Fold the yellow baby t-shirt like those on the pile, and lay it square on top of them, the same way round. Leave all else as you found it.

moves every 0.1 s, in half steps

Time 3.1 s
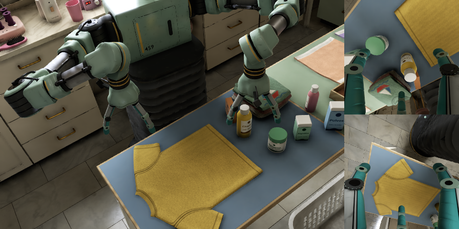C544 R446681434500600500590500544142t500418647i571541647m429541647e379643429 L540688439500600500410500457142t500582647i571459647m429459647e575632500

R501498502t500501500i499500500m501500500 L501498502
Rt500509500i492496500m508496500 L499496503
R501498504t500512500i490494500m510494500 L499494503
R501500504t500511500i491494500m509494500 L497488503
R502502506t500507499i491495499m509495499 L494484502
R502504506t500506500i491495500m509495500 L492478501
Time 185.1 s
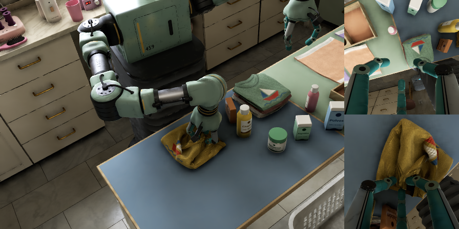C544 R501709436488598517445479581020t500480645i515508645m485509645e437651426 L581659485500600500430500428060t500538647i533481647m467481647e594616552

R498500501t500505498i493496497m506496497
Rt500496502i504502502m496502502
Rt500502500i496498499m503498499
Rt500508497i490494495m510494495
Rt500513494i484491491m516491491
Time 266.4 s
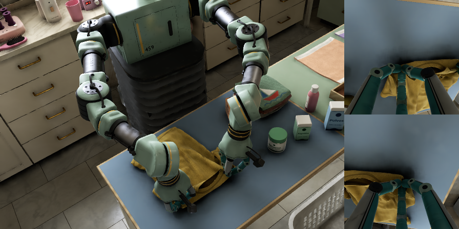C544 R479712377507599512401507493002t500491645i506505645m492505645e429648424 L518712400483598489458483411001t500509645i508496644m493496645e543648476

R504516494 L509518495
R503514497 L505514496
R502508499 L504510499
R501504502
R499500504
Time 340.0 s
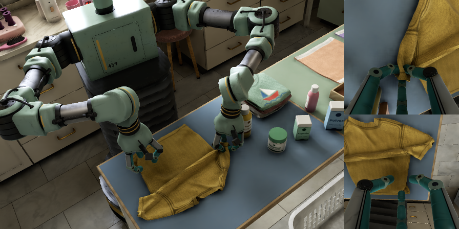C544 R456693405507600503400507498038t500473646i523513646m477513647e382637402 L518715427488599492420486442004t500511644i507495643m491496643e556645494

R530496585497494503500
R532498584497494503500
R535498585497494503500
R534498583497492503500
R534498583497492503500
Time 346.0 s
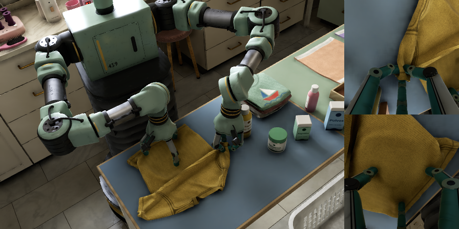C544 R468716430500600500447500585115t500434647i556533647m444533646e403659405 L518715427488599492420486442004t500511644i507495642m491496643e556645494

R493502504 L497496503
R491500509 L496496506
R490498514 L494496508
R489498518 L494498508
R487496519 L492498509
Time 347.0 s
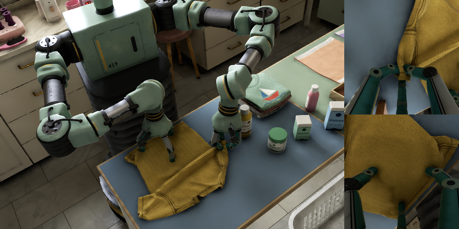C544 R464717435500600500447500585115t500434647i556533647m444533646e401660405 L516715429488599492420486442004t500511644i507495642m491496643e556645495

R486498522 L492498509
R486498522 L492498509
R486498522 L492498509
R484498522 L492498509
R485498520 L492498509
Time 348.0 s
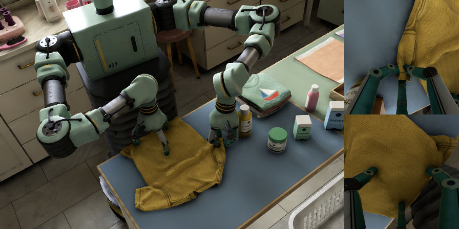C544 R460717442500600500447500585115t500434647i556533647m444533646e401661405 L514715432488599492420486442004t500511644i507495642m491496643e557645496

hold
hold
hold
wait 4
R498494501
R498488501
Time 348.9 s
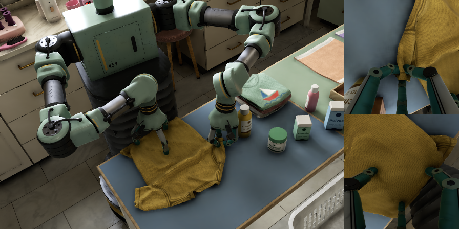C544 R459716443500600500447500585115t500434647i556533647m444533646e401661405 L514715432488599492420486442004t500511644i507495642m491496643e557645496

R498482501
R499476503
R499470504
R501464504t500506500i497498500m504498500
R502462506t500514500i491494500m511494500
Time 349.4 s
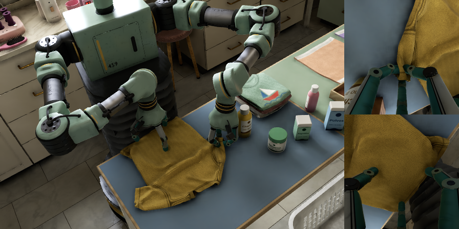C544 R460711443500600500447500585110t500438647i555532647m446532646e402658404 L514715432488599492420486442004t500511644i507495642m491496643e557645496

R504464505500502500500i490494500m511494500
R504470507500508500500i490494500m511494500
R507476508498512501500i490494500m510494500
R511480513498516501500t500502500i490494500m510494500
R515482518498516501500t500505500i490494500m510494500
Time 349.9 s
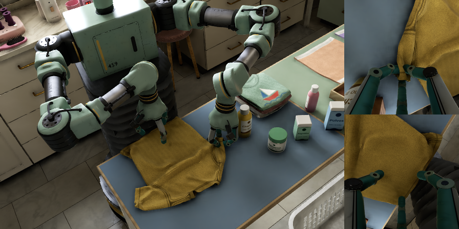C544 R461706445499600500452500588077t500449647i539522647m462522646e404655405 L514715432488599492420486442004t500511644i507495642m491496643e557645496

R521484525498518501500t500509500i489494500m510494500
R524486528498518501500t500512500i489494500m510494500
R529488530498518501500t500512500i489494500m510494500
R532490532498516501500t500512500i495497500m504497500
R532490533498516501500t500512500i495497500m504497500e546508518
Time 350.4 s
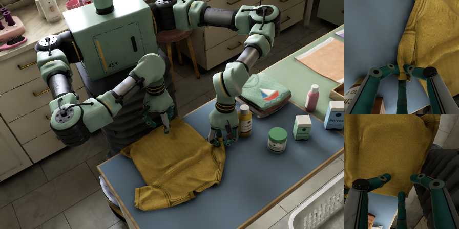C544 R467704450499600498463501593046t500467647i526515647m474515647e413654408 L514715432488599492420486442004t500511644i507495642m491496643e557645496

R532492533498516501500t500503499i495497498m504497499
R532492533500518500500t500508497i485491494m515492495
R530496532500518500500t500503499i497498499m503499499
R529498530498518501500t500510497i491495496m509495496
R529500530498516501500t500499502i507504503m494503503
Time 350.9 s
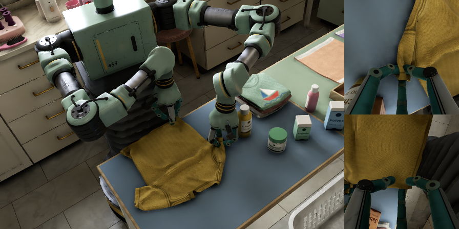C544 R474703456498600498475501597023t500477644i515509643m484509643e422655412 L514715432488599492420486442004t500511644i507495642m491496643e557645496

R531504530498516501500t500500501i499500500m501499500
R531510530498516501500t500497502i507504503m493504503
R530516528498516501500
R530518526498518501500
R524520521500518500500
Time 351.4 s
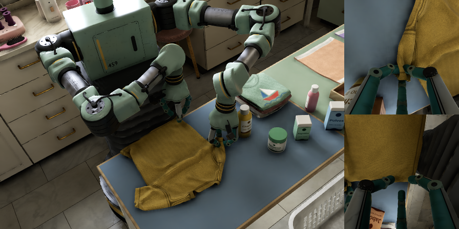C544 R480706462496600497486502599035t500474646i522513646m478513647e430657417 L514715432488599492420486442004t500511644i507495642m491496643e557645496

R518524517500516500500
R509526509500512500500
R504528507498508501500
R499528504
R499530503
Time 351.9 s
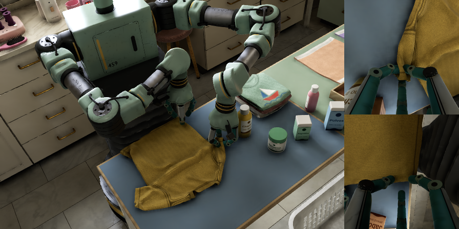C544 R483712464495600497493503600036t500474646i522513646m477513647e433661420 L514715432488599492420486442004t500511644i507495642m491496643e557645496

R498528501
R498524501
R498518501
R498514501
hold
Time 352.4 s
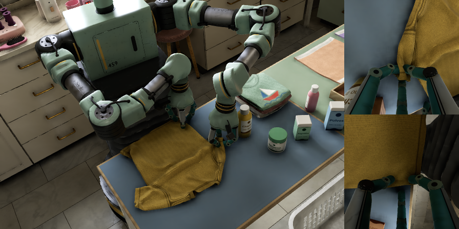C544 R483717464496600497493503600036t500474646i522513646m478513646e433665420 L514715432488599492420486442004t500511644i507495642m491496643e557645496

hold
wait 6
Rt500501500i499500500m501499500
Rt500505499i493496498m507496498
Rt500513495i483490492m517490492
Rt500520491i475486486m525486486
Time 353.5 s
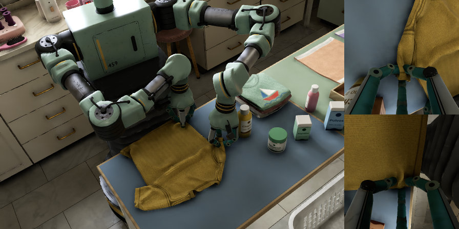C544 R483717464496600497493503600013t500483643i511506642m489507642e433665420 L514715432488599492420486442004t500511644i507495642m491496643e557645496

R496498501t500516493i481489489m518489489
Rt500508498i490495496m509495496
Rt500504499i494498498m506498498
R496498499t500506498i492496497m508496497
Rt500505498i492497497m507497497
Rt500509496i488494494m512494494
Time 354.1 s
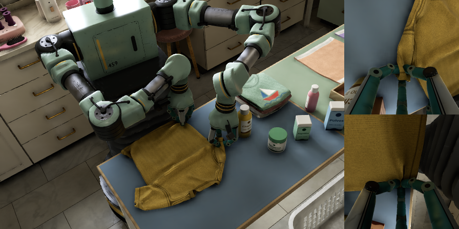C544 R482717463496600497493503600003t500488643i508503642m492503641e432665420 L514715432488599492420486442004t500511644i507495642m491496643e557645496

R496498499t500510495
Rt500514493i483492489m516492489
Rt500515492i482491488m517491488
hold
R496498501m518491488
R496498499
hold
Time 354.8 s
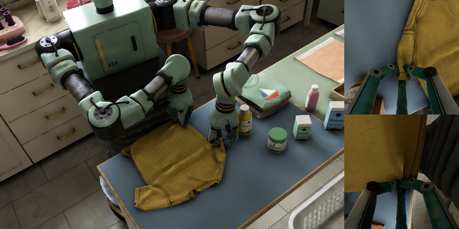C544 R482717463496600497493503600002t500489644i507503642m493503642e432665420 L514715432488599492420486442004t500511644i507495642m491496643e557645496

Rt500515492
hold
Ri482490487
R496498501i481490487m518490487
Rt500515491
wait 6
L496496501
R498496501 L496492501
R498494501 L496488501
R496490499 L496482501
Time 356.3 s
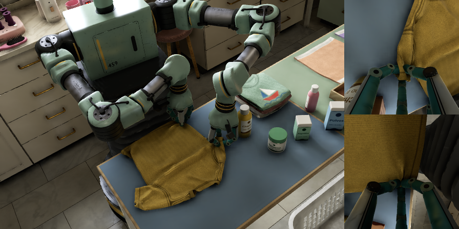C544 R482717463496600497493503600002t500490644i507504643m493504642e432665419 L514714432488599492420486442004t500511644i507495642m491496643e557644496

R496488499 L496478499
R496484499 L493474498
R493484498501500497500 L490470495501500496500
R493482498504500494500 L487468494502500493500
R490482495506500492500 L484466491505500490500
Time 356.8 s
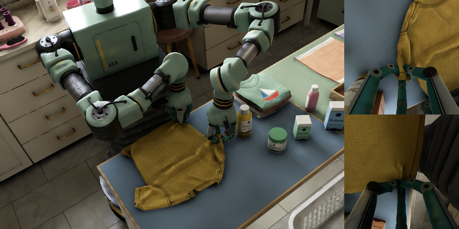C544 R481714463497600498493502600002t500490644i507504643m493503642e431664419 L513709432490599493420488442004t500511644i507495642m491496643e556641495

R487480494506500492500 L480466490507500489500
R485480494506500492500 L477466487509500489500
R485480492507500489500 L472466486509500489500
R485480492507500489500 L472468484509500489500
R482482491507500489500 L469470483508500487500
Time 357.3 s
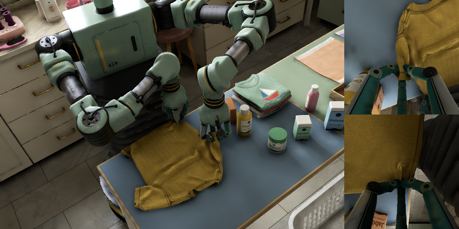C544 R479711461504600502493498600002t500490644i507504643m493503642e425665415 L509703429498600499419497441004t500511644i507495642m491496643e550635487

R482482489507500489500 L466472482508500487500
R480484490507500489500 L463474479508500487500
R479486488507500489500 L461478479508500487500
R479486488507500489500 L461480477506500487500
R479488488507500489500e460522486 L461484477506502487500
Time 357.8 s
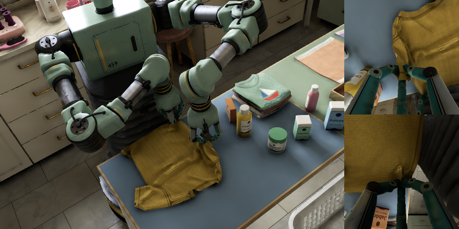C544 R476708459511599507493493600002t500489644i507504643m493503642e418667412 L502699424507600504419508442004t500511644i507495642m491496643e541629478

R479488488507500489500 L459486478507500489500
R477492489508500491500 L458490476509500489500
R477492487508500491500 L458492476508500487500
R479494488507500489500 L460498475508500487500
R479496488505500490500 L461500477506500487500
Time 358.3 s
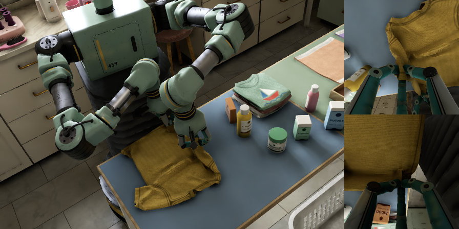C544 R472707456518598512492489599002t500489644i507504643m493503642e410671409 L495698419515598510420518443003t500511644i507495642m491496643e529626469

R480498490505500490500 L461504479506500487500
R480500490505500490500 L463506479506500487500
R482502489507500489500 L466510480506500487500
R482504491507500489500 L466512480509500489500
R484504491507500489500 L469516483509500489500
